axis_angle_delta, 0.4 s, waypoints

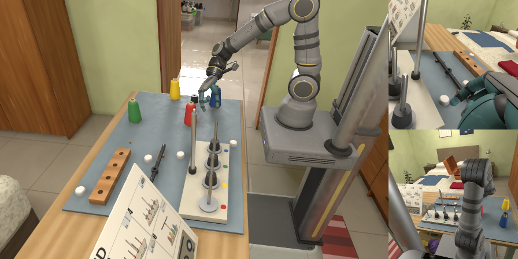R 391 60 165, -28 38 -88, 80 60 1, 31, tips 13 10 105, 13 69 105, 6 37 62. Base. Camera 373 889 662, 7 -80 -59, -99 -11 3

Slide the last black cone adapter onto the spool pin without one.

position: 4.5 -16.4 0.2; rotation: 0.00 0.02 -1.00 16.5; gripper: 3.1; thumb: 0.0 0.0 0.0; index: 0.0 0.0 0.0; middle: 0.0 0.0 -0.1
base: 0.0 0.0 0.0
